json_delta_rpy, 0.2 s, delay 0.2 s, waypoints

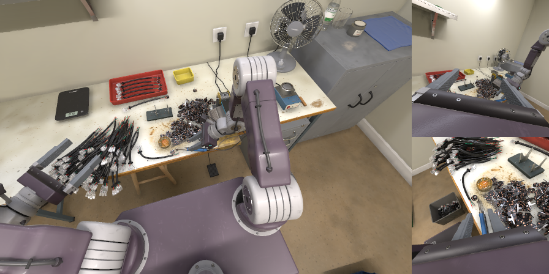R 423 -76 821, 21 63 -75, 95 -32 0, 39. L 355 271 1070, 71 -70 -7, -70 -71 -3, 110. Camera 7 -18 1571, 50 -15 -86, -29 -96 0

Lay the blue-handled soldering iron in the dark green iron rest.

{"right": {"position": {"x": 1.4, "y": 4.8, "z": -18.1}}, "left": {"position": {"x": -0.5, "y": -1.0, "z": 0.3}, "rotation": {"roll": 0.0, "pitch": -0.1, "yaw": 0.0}}}
